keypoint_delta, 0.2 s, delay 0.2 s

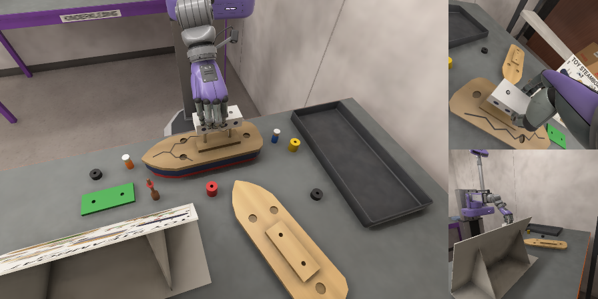R -13 409 430, 0 100 0, 29 0 -96, 43, tips 15 17 122, 21 74 123, 4 75 123, -13 75 119, -27 70 108. Base. Camera 574, 1 79 62, 100 -1 0

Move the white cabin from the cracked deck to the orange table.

R505445498505500486496500514t501521495i500488498m500492498r500496500l500500500 B500500500
